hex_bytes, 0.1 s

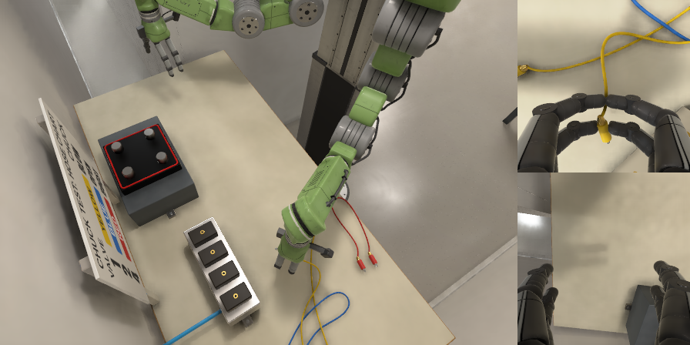R -311 709 860, 0 100 0, 65 0 -76, 126, tips 18 -74 147, 18 74 147, -18 74 147, -18 -74 147. L 101 840 235, 0 100 0, -43 0 -90, 0, tips 18 9 131, 18 -5 131, -18 -14 130, -18 13 130. Base. Camera 895, 1 86 51, 100 -1 0

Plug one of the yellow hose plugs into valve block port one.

80080080080080080000080080080080080080080080080080080080080383E7FE803801737FFF800800800800800800800800800800800800800800800
